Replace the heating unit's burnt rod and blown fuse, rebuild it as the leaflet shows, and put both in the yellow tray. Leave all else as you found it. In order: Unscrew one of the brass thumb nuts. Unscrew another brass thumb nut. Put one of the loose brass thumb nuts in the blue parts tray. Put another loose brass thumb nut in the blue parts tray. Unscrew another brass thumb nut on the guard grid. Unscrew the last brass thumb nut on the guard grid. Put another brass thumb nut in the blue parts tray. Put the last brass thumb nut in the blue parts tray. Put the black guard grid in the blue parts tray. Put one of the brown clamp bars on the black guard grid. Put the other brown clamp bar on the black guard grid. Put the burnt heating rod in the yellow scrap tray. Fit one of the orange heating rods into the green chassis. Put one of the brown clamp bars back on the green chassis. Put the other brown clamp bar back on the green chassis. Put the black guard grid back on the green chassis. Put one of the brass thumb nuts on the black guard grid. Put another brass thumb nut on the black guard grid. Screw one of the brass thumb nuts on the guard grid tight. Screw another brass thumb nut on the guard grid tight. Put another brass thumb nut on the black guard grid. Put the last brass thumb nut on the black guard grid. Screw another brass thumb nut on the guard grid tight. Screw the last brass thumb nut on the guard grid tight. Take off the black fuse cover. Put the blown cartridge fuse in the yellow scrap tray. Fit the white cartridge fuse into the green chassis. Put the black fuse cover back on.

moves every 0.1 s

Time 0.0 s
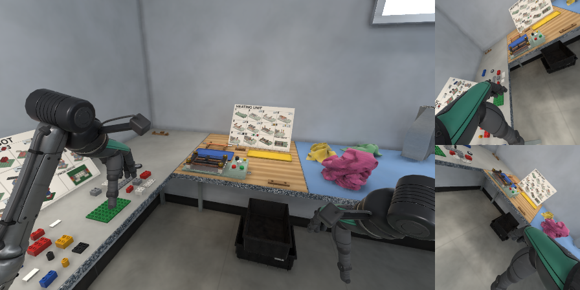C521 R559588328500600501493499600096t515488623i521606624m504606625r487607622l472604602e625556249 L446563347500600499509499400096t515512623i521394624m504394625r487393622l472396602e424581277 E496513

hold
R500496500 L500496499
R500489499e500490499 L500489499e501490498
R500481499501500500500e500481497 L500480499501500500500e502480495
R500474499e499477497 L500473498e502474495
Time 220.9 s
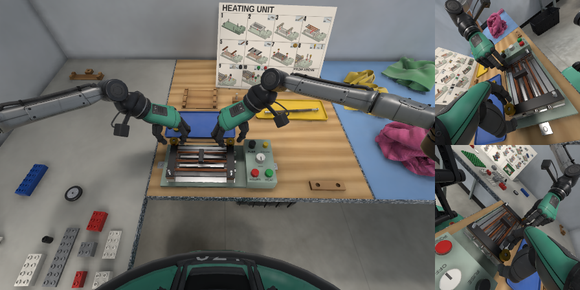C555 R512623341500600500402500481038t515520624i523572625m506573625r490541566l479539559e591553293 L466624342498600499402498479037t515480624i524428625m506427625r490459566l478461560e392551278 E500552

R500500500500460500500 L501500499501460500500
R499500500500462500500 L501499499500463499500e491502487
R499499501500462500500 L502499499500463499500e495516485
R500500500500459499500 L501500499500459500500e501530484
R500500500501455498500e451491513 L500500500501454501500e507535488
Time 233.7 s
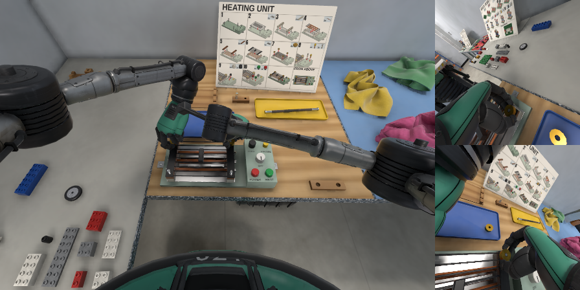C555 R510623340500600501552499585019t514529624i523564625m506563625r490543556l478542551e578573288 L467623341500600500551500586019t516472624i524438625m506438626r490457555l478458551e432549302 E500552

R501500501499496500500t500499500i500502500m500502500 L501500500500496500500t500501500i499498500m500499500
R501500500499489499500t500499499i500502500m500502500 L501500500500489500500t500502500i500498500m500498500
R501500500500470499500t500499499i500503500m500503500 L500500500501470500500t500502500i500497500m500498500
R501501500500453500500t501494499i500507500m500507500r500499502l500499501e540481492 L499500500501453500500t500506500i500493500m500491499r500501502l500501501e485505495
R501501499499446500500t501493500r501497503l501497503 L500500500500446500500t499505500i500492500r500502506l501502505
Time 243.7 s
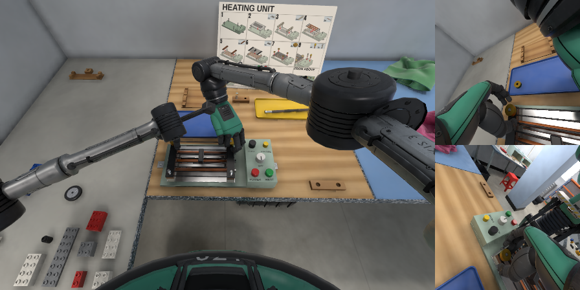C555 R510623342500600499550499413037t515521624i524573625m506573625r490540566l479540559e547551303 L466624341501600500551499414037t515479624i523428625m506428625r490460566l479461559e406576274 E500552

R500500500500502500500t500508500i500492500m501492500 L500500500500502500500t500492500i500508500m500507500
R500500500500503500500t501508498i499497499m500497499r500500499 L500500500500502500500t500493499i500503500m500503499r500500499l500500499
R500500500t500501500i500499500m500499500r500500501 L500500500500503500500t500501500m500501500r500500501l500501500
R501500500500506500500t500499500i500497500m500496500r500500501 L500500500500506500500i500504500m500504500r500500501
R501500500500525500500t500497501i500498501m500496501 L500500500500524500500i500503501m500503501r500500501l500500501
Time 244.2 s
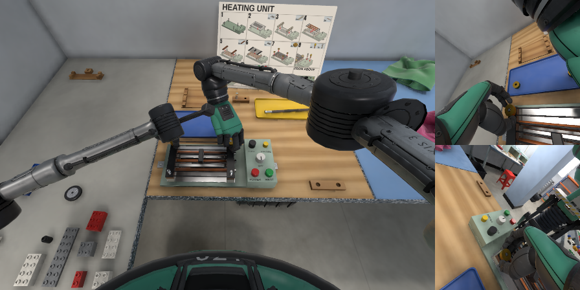C555 R510623342500600499546499411025t515528624i524567625m506567625r490540566l479540559e547551302 L467624341500600500547499412026t515474624i523432625m506433625r490460566l479461559e405576273 E500552

R501500500500544500500t500498500i500496500m500496500l500499500e518504500 L500500499499544500500i500504500m500504500e466475487
R500500500500553500500t501508498i499498499m500497498r500500499 L500499499499554500500t501492499i500502499m500502499r500500499l500499499
R500500500500555500500t502520494i499493497m500491496r500500497l500500498 L500498499500555499500t502481495i499508497m500507497r500500497l500500497
R501499501500551500500t503530489i498488496m499487494l501500497e550508494 L500499499500551499500t503471490i498512495m499512494l501500497e478472495
R501499500500545501500i498487496r500500497 L501499499500546498500i498514495r500500497
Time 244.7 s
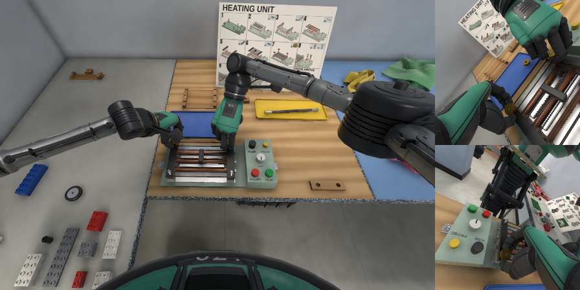C555 R512624342501600499456500410019t515530623i524564624m506564625r490540564l479539558e565555301 L466624341498600499457498410018t516469623i523436625m506438624r490460564l479461557e390562268 E500552

R500499499500542501500m499486494r500500497l501501497 L501499499500542498500t502474491i498516495m499513495r500500497l501499497
R500498499500541501500i498486495r500500497l500500498e544504485 L500499499500540499500t502475490r500500497
R500499499501541501500t504527489r500500497l500500498 L500499500500540499500t503474490r500500497l500500498
R500499499501542501500r500500497l500500498 L500499499500542499500r500500497l500500498
R500499500501545501500e538496481 L501499499500545499500
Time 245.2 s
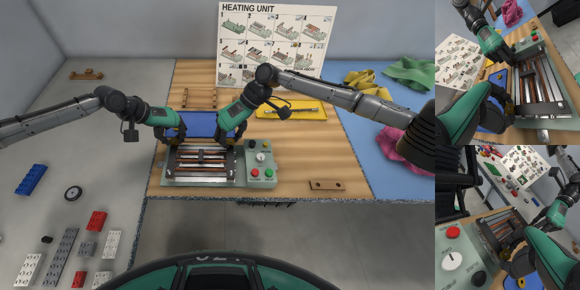C555 R512623341500600500405500467017t515531623i524564625m505563624r490540560l479539554e588557293 L466624342499600500406499466017t515469623i524436625m505438624r490460560l479460554e391557273 E500552

R500499500500547500500r500501497l500501498 L501499499500547500500t502477491i498515495m500511495r500499497l500499498
R501499499500545500500 L501499498500545500500t502478492i498514495l500499498
R500499499501542501500e520498486 L500499498499542500500t502479493i498513496m500510496
R500499498501541501500t502527489i498485495m500488495r499501499l500501499e513513483 L500499498499542500500t503480493i498512496m501509496r499499499l500499499
R499499498500541501500e505529480 L500499498500542500500t503481493
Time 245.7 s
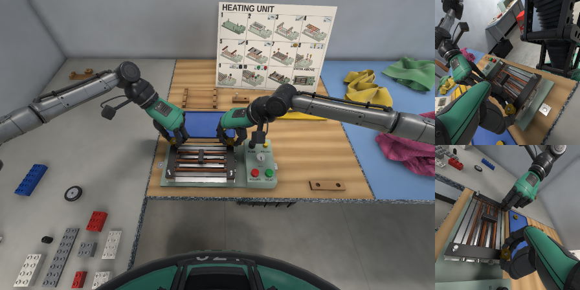C555 R512624340500600500412500547017t515531623i524564625m506562624r490541557l479541552e601557284 L467624342500600500411500546017t514470624i523437625m505439625r490459557l478459551e405560286 E500552

R499499499500543500500e496538480 L500499498500543501500t503482494i499511497m500508497r499498499e534492525
R499499500500548499500t503527490i497486496r500502499l500501499 L499499498500548501500i499510497
R500499500500554499500t504525490i497487496m500489495 L498499499500553501500t503479493e541488523
R500499501501556500500 L498499499500555501500t503480493
R500499501501556499500t503523492i498488496m500491496 L498499499501556501500t503480494m500507497
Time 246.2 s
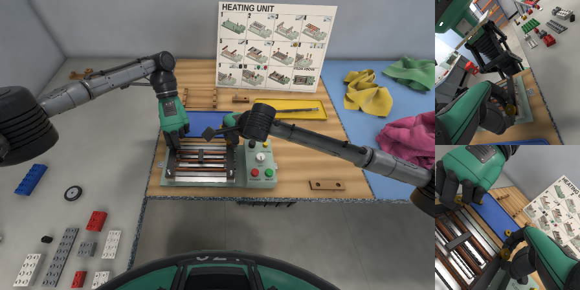C555 R511623339499600500484499599017t515530624i523563625m506562624r490543556l478542551e593574279 L467624341501600500483500599017t515471624i524437625m506439625r490458556l478458551e425555299 E500552

R499499501500556499500t503522493i499490497m500492497 L498499499501556501500t503483495i498508497m500505497
R499499501500553499500t502521493m500493497e451515511 L498499500501552502500t502482494i498509497m500506497e515483508
R500499500500533498500i499492497 L498499500500532502500m500505497
R500499500500512498500t504520494m499494498 L498499500500511502500t502480493m500506497
Ri499493498 L499499500500502501500t502478492i499511496m500507497
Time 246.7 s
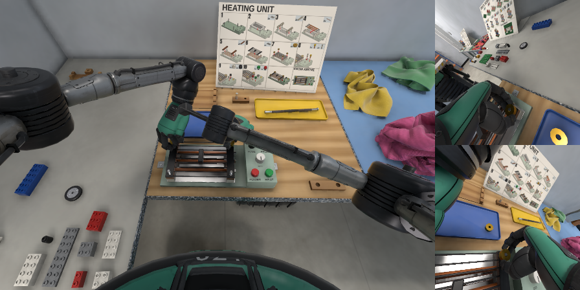C555 R510623340500600502552499585018t513529624i524562625m506562625r490543556l478542551e575581282 L467624341501600500552500586017t515471624i523437625m506440624r490458556l478458551e432550302 E500552

Rt505521493i499492497m499493497 Lt502477492i499512496m500508497
Rt505522492 Lt502475491i498514495m500510496
R500499501t503517495i499493498m500495498 Lt502481494i498511497m500508497
R500499501499499499500t501506499i499498500m500498500 L498499500501498501500t501493498i499503499m500502499
R500500501499498499500t500499500i500501500m500501500 L498499500501497501500t500501500i500499500m500499500
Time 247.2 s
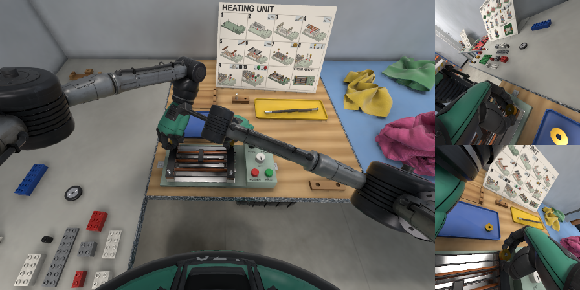C555 R510623340500600501552499585019t514529624i524563625m505562625r490543556l478542551e575581282 L467624341500600500551500586018t515471624i523437625m506440625r490458556l478458551e433550302 E500552

R501500501499497500500t500499500i500501500m500501500 L498499500501496500500t500501500i500498500m500498500
R501500500499493500500t500499500i500502500m500502500 L499500501500492500500t500501500i500498500m500498500
R500500500499475499500t500499500i500503500m500503500 L500500501500475500500t501501500i500497500m500497500
R500500500500456499500t500496499i500506500m500507500r500499501l500499501e540483496 L500500500500456500500t501504500i500494500m500493500r500501501l500501501e488505496
R501500500500447500500t501494499i500507500m500508500r500499502l501497503 L499500500501447500500t501507500i500493500m500491500r501503503l500500503
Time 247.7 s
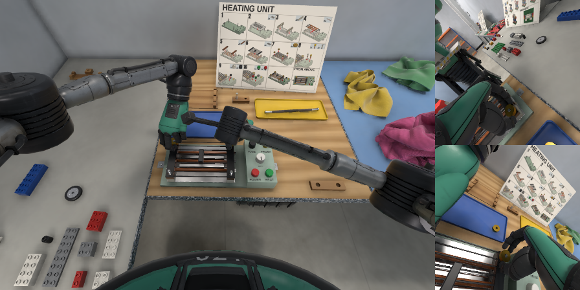C555 R510623340501600501518499598027t513525624i524567625m505566625r490543556l478542551e585578281 L467624341500600500516500599026t515475624i523433625m506435625r490458556l478458551e430552301 E500552

R501500499499445500500t501495500m501507500r500498506l501498505 L500500500500446500500t500505500r500502506l500501503
R500499498499445501500t501498500i500503500r500499504l500499503 L499500500500446500500l501502506e463506485
R500499499499446501500l500501504 L499500500500446500500r500500503
R500499500500451501500t501501500r500498503l500499504e515468510 L499499500501450499500m501499500r500500502l500500503
R500500500500456501500r500498503l501499504e507462519 L499499500501455499500r500500502l500500502
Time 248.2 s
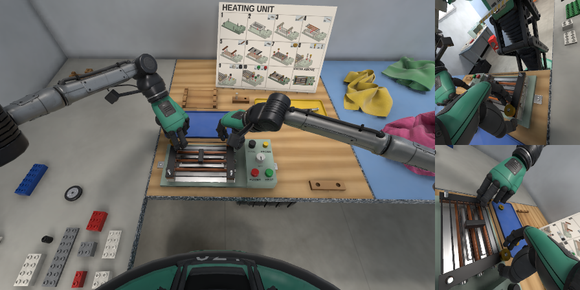C555 R511623340501600500433500574037t515521624i524572625m506573625r490541561l478540556e600563281 L466624342498600500433499574037t515480624i523428625m506428625r490460562l479461558e411555293 E500552

R501500501499458501500i500501501r500499503e499464521 L500499500500458499500r500500502
R502499501499460501500 L500500500500459499500r500500502
R501499501499460501500r500501501 L500500500501459499500r500500502
R499499500499458501500r500501501 L500500499501457499500e471492476
R498499498499456501500r500501501 L500499500501456500500
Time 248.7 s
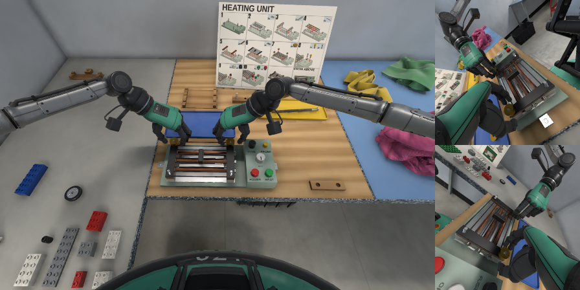C555 R512623342500600501400500498038t515521624i523574626m506573625r490540565l479539559e594556290 L466624341498600499400498496038t515480624i523428625m507427625r490460566l478461559e394554280 E500552

R498500496499455500500e467502518 L500499499501456500500
R500499499500458500500r500500501e464498519 L501499498501458499500
R500499500500460500500 L501499499501461499500e491507483
R500499499499460500500 L502499499501461499500e497524481
R500500499499458499500 L501500499500457500500e503534482
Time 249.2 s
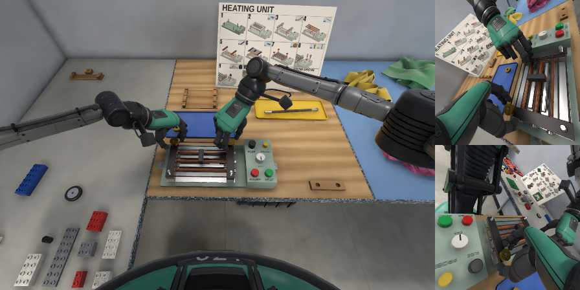C555 R512623341498600499431498428037t515521624i524573626m506573625r490540566l479539559e575556299 L466625341499600498431498427038t515480624i523428625m507427625r490460566l478461559e388555271 E500552

R499500500500455499500 L500499501501454500500
R500500500501450499500 L499499501501450501500
R501500500500452499500 L500499501501452501500t500499500
R501500501500471498500i500500499 L501499501501470501500
hold
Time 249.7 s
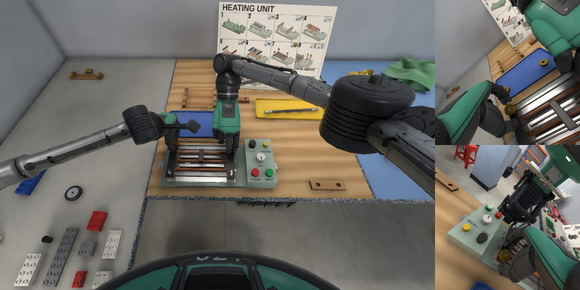C555 R511623342499600498501498400037t515521624i524573626m506573625r490540566l479539559e553553302 L466624341501600499503499400037t515479624i523428625m507427625r490460566l478461559e395569270 E500552

hold
hold
Rt500502500i500498500m500497500 L500500499500501500500t500498500i500503500m500503500
R499500500500502500500t500508500i500492500m500492500 L500500500500502500500t500492500i500508500m500508500
Rt500501500i500500501m500500501 L500500500500502500500t500498500i501500500m499500500
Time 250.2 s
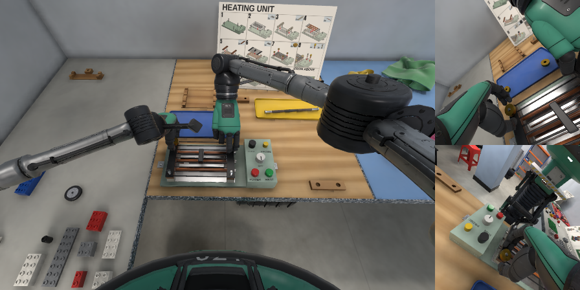C555 R511623342500600499501499400032t515523624i524570625m506570625r490540566l479539559e553553302 L466624341500600499503499400031t515477624i523431625m507430625r490460566l478461559e395569270 E500552

R500500500500502500500t500508499i499497500m500497499r500500499l500500499 L500500500500502500500t501491498i500503499m499503499r500499499l501500499
R501500500500503500500t500502500i500498500m500497500r500501500l500500501 L500500500500503500500t500498500i500504500m500503500r500499500l501500501
R500500500500505500500i500495500m500495500l500500501 L500500500500505500500i500504501m500504501
R500499500500518500500t500502501m500496501r500500501e516499500 L500499500500518500500t499504501i500503501m500503501r500500501l500500501
R500500500500532500500i500496500m500501500 L500500500500533500500t500499500i500501500m500501500
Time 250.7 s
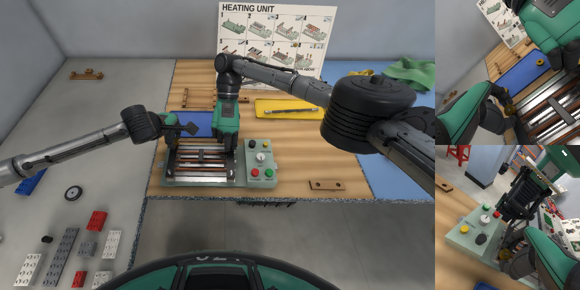C555 R511623342500600499487499401023t515528624i524566625m506565626r490541566l479539560e556553302 L467624341500600499488499401023t515473624i524435626m506434626r490459566l479461560e393567269 E500552

R501500500500539500500t500502499i500498499m500498499l500500499 L500500500500540500500t500491498i499505498m500504498r500500498l500500498
R501500500500541500500t501510496i499494498m500494497r500500497l500500498 L500500499500541499500t501483496i499508497m500507497r500500497l500500497
R501500500500541500500t502519493i498491497m499490496l501500497e545505489 L500499500500540499500t501479493i499511496m500509496
R500500500500541501500t503520493i498490497m499490496r500500497 L500499500500540499500t501479493m500509496r500500497l501500497
R500499500501541501500r500500497l501501497 L500499500500541499500i498511497m500509497r500500497
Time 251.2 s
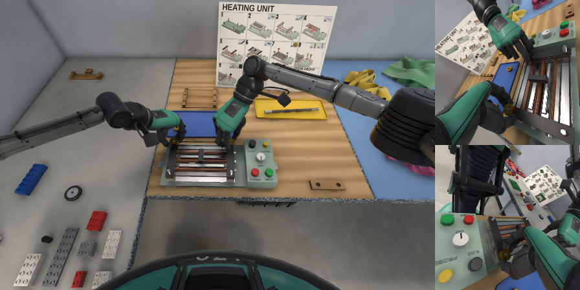C555 R512623341500600499423499436018t514530623i523564625m506563624r490540564l479539557e578556298 L466624341499600499424498435018t516470624i524437625m506436624r490460563l479461557e388558270 E500552

R501499500501541501500t504519494r500500497e540500483 L500499501500541499500l501499498
R500500500500541501500t503517495i499491498m500493498r500500497l501500498 L500499501500541499500r500500497l500500498
R500500500500540500500t503519494i499490497m500491497r500500497l500500498 L500499501500541499500l500500498
R500500500500540500500t502516496i499491498m500493498l500500498 L500499501500541500500
R500500500500541501500t503518494i498490497m500492497r500501497l500500498 L500499501500541500500m499510496r500499497l500499498
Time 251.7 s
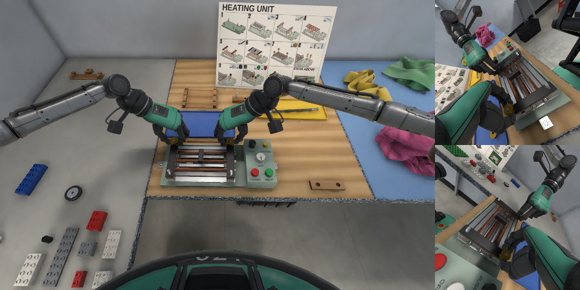C555 R512623341500600500400500508018t515530624i524564625m506562624r491540559l479540554e596555289 L466624341499600500400499506018t516470624i523437625m507436625r490460559l479460553e397560279 E500552

R500500499500540501500t503520494l500501498e517502486 L501499500499541500500
R500500499500540500500e511514484 L501499500499541500500
R500501500500541500500t503519494r499501499l500501499 L500499500500541500500
R500500500500541500500 L500499500500541500500t499481494i499510497m500509497r499499499l500499499
R500500501500541500500 L500499500500541500500
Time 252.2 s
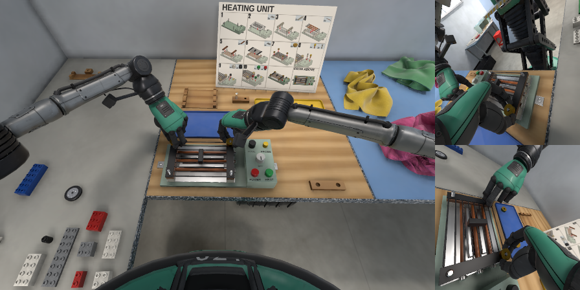C555 R512623340499600500433499574018t515530624i523564625m506562625r490541557l479541552e601561282 L466624342500600501432499573018t517470624i523437625m506437625r490459557l478459552e413560292 E500552

R500500501500541499500t503518494m500493497r500501499l500501499 L500499500500542501500e534491520
R500500501500541499500 L501499500500542501500t499482494i499509497m500508496r500498499
R500500501500542499500 L501499500500541501500t499483495i499507498m500507497
R500500501500542499500t502518494i499491498m500493498r500501499 L501499499500541501500i499508498m500507498
R499500501500541499500e466517509 L501499499499541501500t498485496e520490509
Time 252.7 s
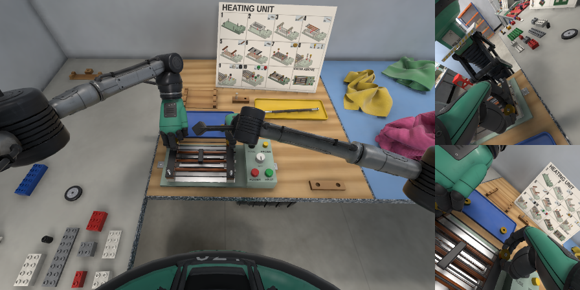C555 R511623340499600501503499600016t514530624i523562625m506560624r490543556l478542551e590572283 L466624342500600501502499600016t518469624i523438625m506438624r490457555l478458551e428556299 E500552

R499500501500541499500t504518495i499492498m500494498e464511512 L501499499499541501500t497485496i499508498m500506498e515485509
R500500501500539498500t505516496i499494498m500495498 L501499500500539501500t495486496i499506498m500505498e509484507
R500500500499524498500t506513497i500496499m500497499 L501500500500525500500t493489497i500505499m500503499
R499500500499509499500t506510498i500498499m500498499 Lt492492498i500504499m500502499
Rt507508498i500498499m499499499 Lt493494498i500503499m500501499r500501501
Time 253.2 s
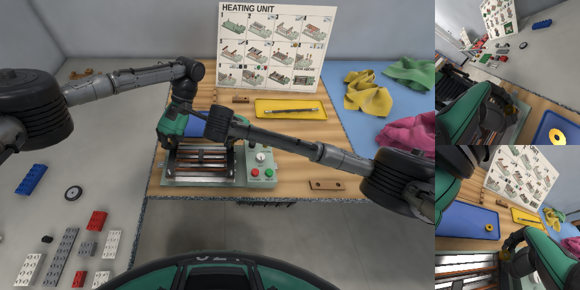C555 R510623340500600501552499585019t512529624i524562625m507562625r490543555l478542551e577576286 L467624342501600501551499586019t519471625i524437626m506438625r490456555l478458551e432551302 E500552

Rt506506499i499499500r500500501l500500501 Lt494495498m501500499r500501502l500501502
Rt504504500m500499500 Lt499497499i499502499
R500500501499499499500t501502500i500499500 Lt502499500i500501500m500501500r500499500l501500500
R500501500499498499500t499500500i501500500m501500500r500500499l500500499 L499500500500499500500t503500500i500500501m499500500r500499498l500499499
R500501500499497499500t500500499i500501500m500501500l500500499 L499500500500497500500t503501500i500499500m499499500
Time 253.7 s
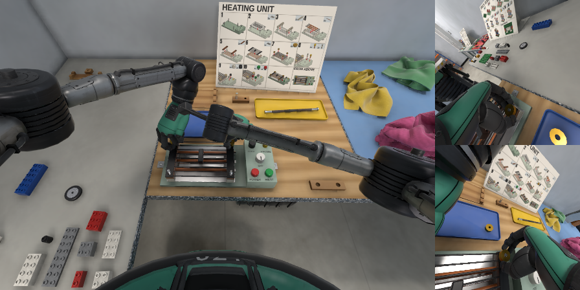C555 R510623340500600501551499586021t512527625i524563626m506562625r490543556l478542551e577576286 L467624341501600501551499586021t516472625i525436626m506437625r490457556l479459552e432551302 E500552

R500501500499493500500t500499500i500502500m500503500 L499500500500493500500t502502500i500498499m500498500
R500500499499479500500t500497500i500503500m500503500e520490499 L500500500500478500500t501503500i500497499m500497500
R500500499500464500500t501495500i500506500m500507500r500499502l501499502 L500500500500463500500t500505500i500493500m500494500r500501503l501501502
R501500500500457500500t502494500i500508500m500508500r500499503 L500500500500457500500t499506500i500492500m500492500l501503503e487504496
R501500499500455500500t503496500r500498507l501498506 L500499500500456500500t498504500i499495500r500502507l500501504
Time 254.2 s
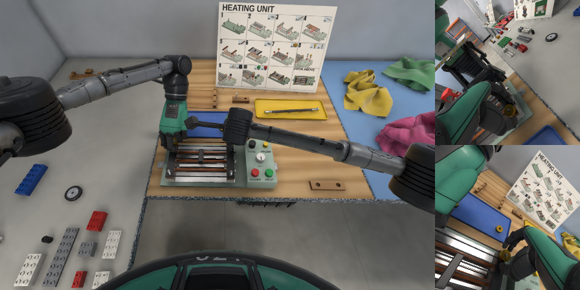C555 R510623340500600501506499600032t513523624i524569626m506570625r490542557l478541552e589570284 L467624341500600501505499600032t517478625i524430625m506430625r490458558l478460553e429553301 E500552

R500500499500455500500r500498506l501498506 L500499500500456500500r500502507l501501505
R500501499500455500500r500498504l501498503e525478496 L499500499500456499500r500502504l500500503
R500501499499455500500r500500504l500500503 L499500500500456499500t499500500r500501503l501501504
R501500500499459500500 L499499500500458499500r500500502e464503482
R501499501500474501500r500500502l500500502 L500499500500474499500
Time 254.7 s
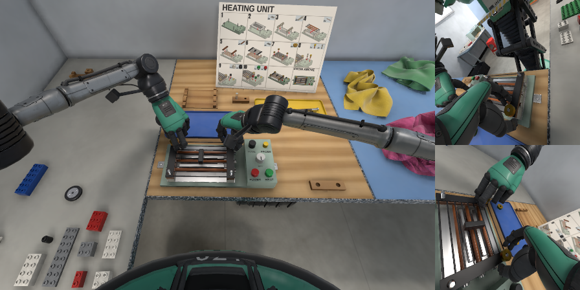C555 R511624340501600501431500573037t515521624i524573626m506573625r491540565l478539559e600559283 L467624342499600500430499571037t515480625i523427625m506427625r490460565l479461559e413556293 E500552

R501499501 L500499500501491499500
hold
hold
L500500499
Rt500503500i500496500m500497500 Lt500497500i500503500m501502501
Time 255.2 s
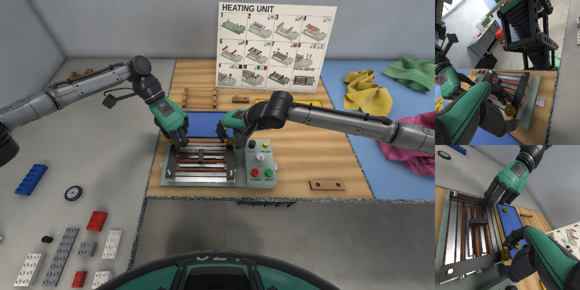C555 R511624340500600501426499567037t515520624i524573626m506573625r491540566l479539559e601558284 L466624342500600501424499566037t515479625i523427625m506427625r490460566l479461560e410556292 E500552

R500500500500501500500t500509500i500494500m500492500 L500500500500501500500t500494500i500505500m501507501
R500500500500502500500t500505500i500494500m500495500 L501500500500502500500i500505500m500510500
R500500499500502500500t500504500i500494500m500495500 L501500500500503500500t500495500i500505500m500506500
R500500499500502500500t500504500i500495500m500496500 Lt500495500i500505500m500504500
R501500500500502500500t501506499i499497499m500497499 L499500500500502500500t500499500i500501500m500501500
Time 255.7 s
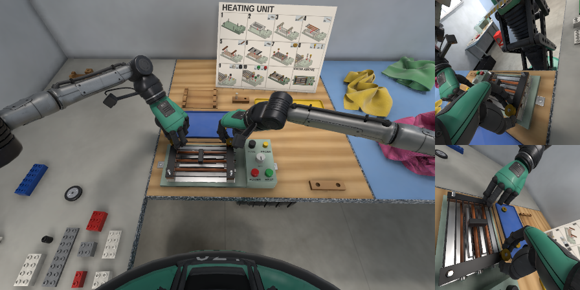C555 R511623340500600501428499569023t515527624i524565626m506565625r491540566l479539559e601559283 L467624342500600501427499568023t515473625i523434625m506436626r490460566l479461560e411556292 E500552

R500500500500505500500t500501500i500498500m500498500 L499500500500505500500t500490498i500504499m500506498r500500499l500500499
R500500500500516500500t500504499i499496499m500498499 L500500500500516500500t500498500i500502500m500501500r500500501
R500500500500528500500t501513496i499492498m500494498r500501498l500501498 L500500500500528501500t500495499i500503500m500504499r499500500
R500500500500535500500t502521493i498489496m499490496r500500497l501500497 L501500500500535501500t500491497i499505499m500505498r500500497l500499498
R501500500500536500500l501500497e485515502 L501500500500536500500t500485495i499507498m500508497r500500497l501499497
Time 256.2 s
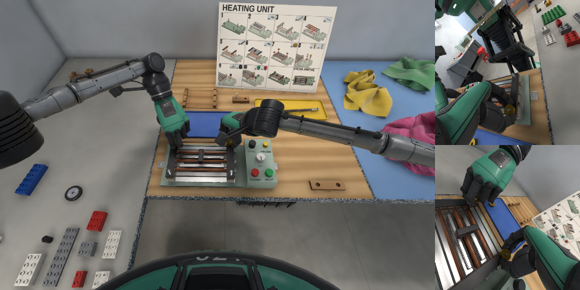C555 R511624340500600500458500591012t514533623i524560625m506560624r491540564l479539558e598564282 L467624342500600501456499590015t517468624i523438625m506439625r490460565l478461559e420555297 E500552

R500499501501536500500t503515495m500494498r500500497l501501497 L500499500500536500500t499489497i499505498m500505498r500500497
R500499501501536499500t503512496i499493498m500496499r500500497l500500498 L501499500500536501500t497492498i500503499m500503499r500500497l501499498e523492510
R501499501500536499500t504511497i499494499m500497499l500500498 L501499500500536501500t495495499i500502500l500500498
R501500501500536499500t505508498i499496499m500498499r500500497l500500498 L500499500500536501500t491496499i500501500m500501500r500500497l500500498
R500500500500535499500t505506499i499496499m500499500l500501498e468512508 L499500500500536501500t493496499m500500501l500500498
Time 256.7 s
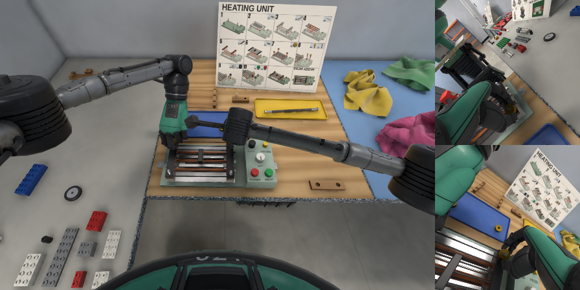C555 R510623340500600501524499597015t512531624i524561625m506561624r491540560l479539554e585573285 L467624342500600501522499598017t520470625i524436626m506441625r490460560l479460555e431552301 E500552

R499500500500533499500t506505499i499497499m501500500l500501498 L497500500500533501500t494496499i500503499m501498501r500499499
R498500500500521499500t507504499m500501500r499501499l500501499 L497500500500521500500t495496499i500503499r500499500l500500501
Rt507503499i498497499r499502500l500501501 Lt499497499r500499502
Rt507502500m500501500r499501501l500500502 Lt500496499m500502499l500500502
Rt500504500m500499500r500500502 Lt502497499m500503499r500500502l500500502
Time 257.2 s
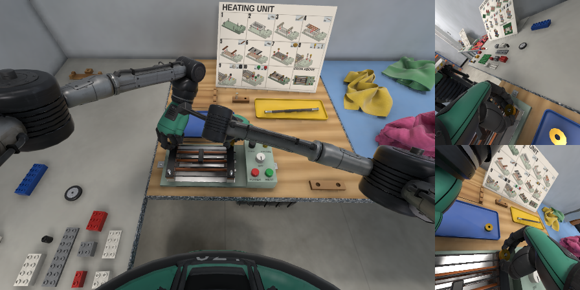C555 R510623340501600501553499585016t516530624i523561625m506562625r490541559l479541553e577576286 L467624341501600501552499586017t513470624i524437625m507438626r490459561l479460555e432551302 E500552

Rt500506499i500497499m500497499r500500501 Lr500500502
Rt500509498i500496499m500496499r500501499l500500499 Lm500502499l500501502
Rt500504499i500498500m500498500l500500499 Lt500498500m500501500l500501500
Rt500500499i499500500m501500500r500499500l501500500 Lt500499500i500501500m499500500r500500499l500500499
Rt500499500i499500500m500501500r500499501l500500501 Lt499500500i500499500m500499500
Rt500497500i500503500m500503500 Lt500502500i500497500m500497500
R500500500t500496500i500505500m500504500r500500501 Lt500503500i500497500m500496500
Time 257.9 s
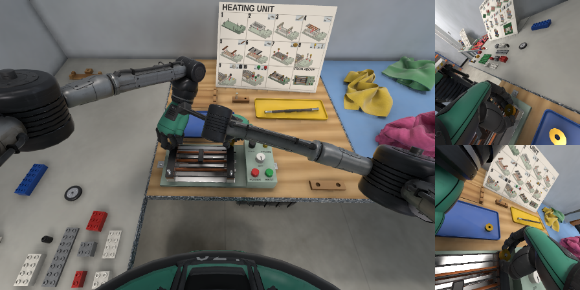C555 R510623340501600501552499585020t515528624i523563625m506564625r490541560l478541554e577576287 L467624341501600501551499586021t513472625i524436625m506436626r490459562l478460556e432551302 E500552

Rt500496500i500506500m500505500r500500501l501500501 Lt501505500i500494500m500493500r500500501l501500501
Rt500493500i500508500m500508500r500500503l501499503 Lt501507500i500492500m500491500r500501503l501500503
Ri500507500r500500504l501499504 Ll501501503
Rr500500504 Lt501503500r500500503
Rr500500503
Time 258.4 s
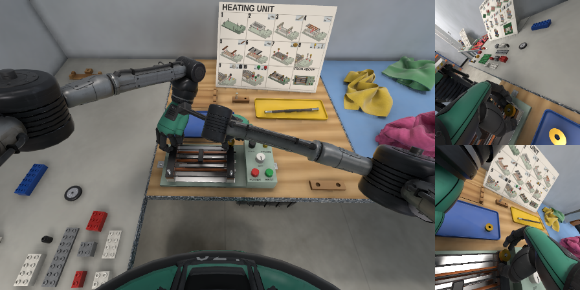C555 R510623340501600501552499585037t515521624i523573625m506573625r490540564l478540558e577576286 L467624341501600501551499586037t514479625i524427625m506427626r491460565l479461559e432551302 E500552

Rl500500501 Ll500500501
hold
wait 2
R500497500 L500495500e501493503
R501491499 L501486500e498485503
R501486500500499500500 L500482501500494500500e497486503
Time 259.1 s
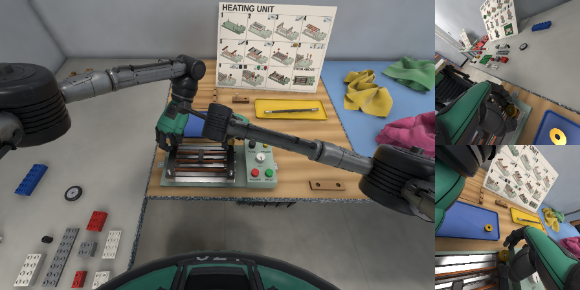C555 R510622340501600501552499585038t515520624i523573625m506573625r490540566l478540559e577575287 L467622342501600501552499586038t515480625i524427625m506426626r491459566l478461560e432548302 E500552

R500484501500497500500 L499485504500483500500
R499487504500491500500 L499490507500472500500
R498493508500482500500 L498496509499464500500
R498498511500475500500 L498500510499460500500
R497500511499472500500e520487500 L499501510500458500500e490504497
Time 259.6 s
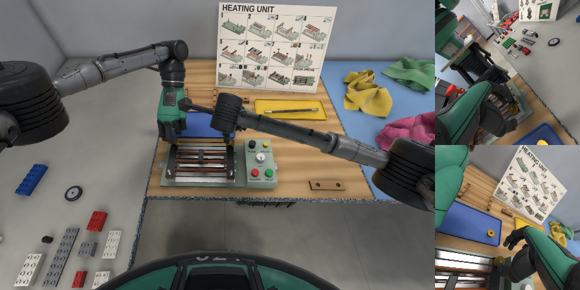C555 R510617342501600501535499594038t515520624i523573625m506573625r490540566l478540559e583571287 L466617345500600500508500600038t515480625i524427625m506426626r491459566l479461560e431548302 E500552

R497500512500471501500e520486500 L499501510501458500500e483502496
R497500512500470501500 L498500510501458500500e477503493
R497500512500470500500 L498500510501458499500
R497500512500470501500 L498500509501458499500
R497500512500470501500 L498499509500458500500
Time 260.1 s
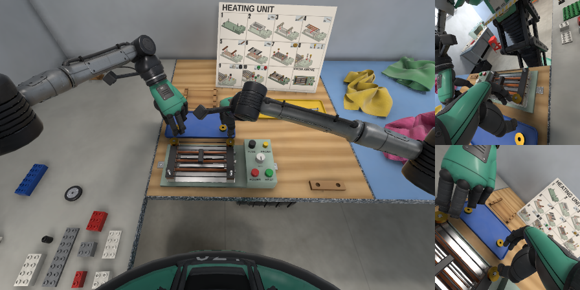C555 R509617349501600501480500598038t515520624i523573625m506573625r490540566l478540559e591565287 L465618351499600500434499575038t515480625i524427625m506426626r491459566l479461560e418550298 E500552

R498500512500470501500 L499499510500458500500
R499500512500470501500 L499499510501458499500
R499501513500470501500 L499500510501458499500
R497504514500471501500 L499502511501458500500e472497481
R496509516500472501500 L499504511501458500500e476494484
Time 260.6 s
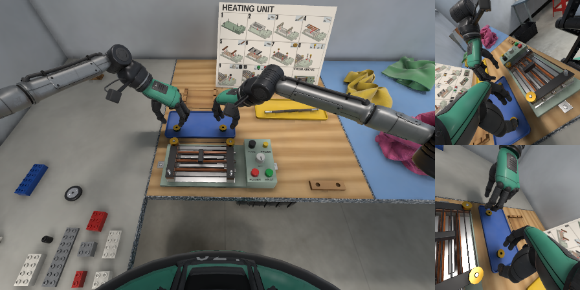C555 R508618356500600500430500572038t515520624i523573625m506573625r490540566l478540559e591559290 L465618356499600499400499505038t515480625i524427625m506426626r491459566l479461560e403551289 E500552

R497513516500479501500 L499508512501462500500
R498516512501489500500 L500515514502469500500
R500516508501496500500 L501519513502479500500
R501512506 L501518510501491500500
R501507504 L501514506
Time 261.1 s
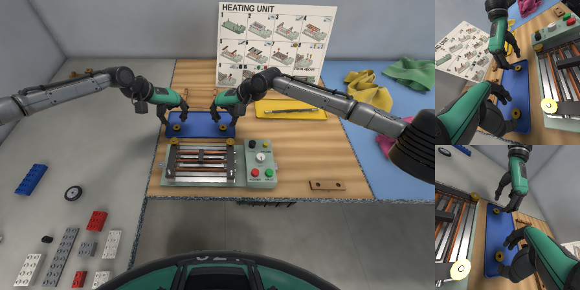C555 R507625363499600500414499551038t515520624i523573625m506573625r490540566l478540559e584562293 L464626364499600499413499450038t515480625i524427625m506426626r491459566l479461560e400552286 E500552

hold
hold
hold
hold
R500500500
